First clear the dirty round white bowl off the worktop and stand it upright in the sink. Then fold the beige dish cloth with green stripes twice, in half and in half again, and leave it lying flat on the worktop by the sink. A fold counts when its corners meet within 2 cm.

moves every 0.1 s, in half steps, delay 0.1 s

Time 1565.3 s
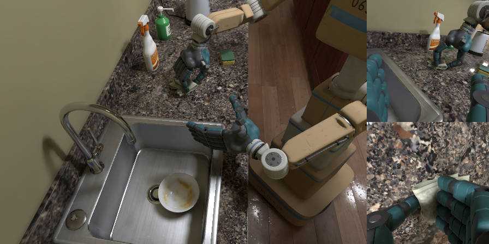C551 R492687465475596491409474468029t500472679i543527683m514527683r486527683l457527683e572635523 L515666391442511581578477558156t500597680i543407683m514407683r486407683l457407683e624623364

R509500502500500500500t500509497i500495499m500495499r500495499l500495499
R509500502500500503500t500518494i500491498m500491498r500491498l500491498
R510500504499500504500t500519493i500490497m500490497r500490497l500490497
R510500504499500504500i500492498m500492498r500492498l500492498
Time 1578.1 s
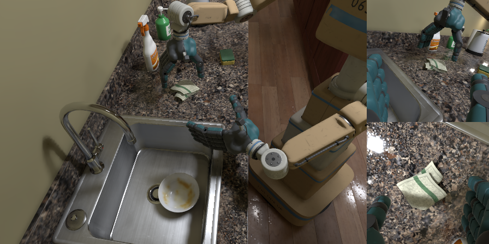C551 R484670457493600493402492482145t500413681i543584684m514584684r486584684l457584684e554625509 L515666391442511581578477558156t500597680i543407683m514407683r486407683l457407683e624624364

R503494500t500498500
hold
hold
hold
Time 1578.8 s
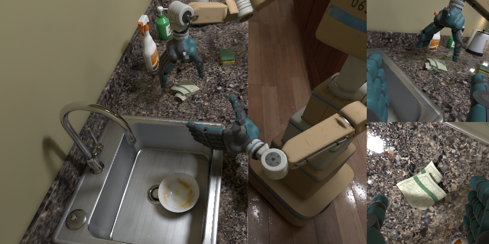C551 R483670457493600493402492482150t500410681i543587683m514587683r486587683l457587683e554625508 L515666391442511581578477558156t500597680i543407683m514407683r486407683l457407683e624624364

hold
hold
hold
hold
hold
hold
hold
hold
hold
hold
hold
hold
hold
hold
hold
hold
hold
hold
hold
hold
hold
hold
hold
hold
hold
hold
hold
hold
hold
hold
hold
hold
hold
hold
hold
hold
hold
hold
hold
hold
hold
hold
hold
hold
hold
hold
hold
hold
hold
hold
hold
hold
hold
hold
hold
hold
hold
hold
hold
hold
hold
hold
hold
hold
hold
hold
hold
hold
hold
L510490504
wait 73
done
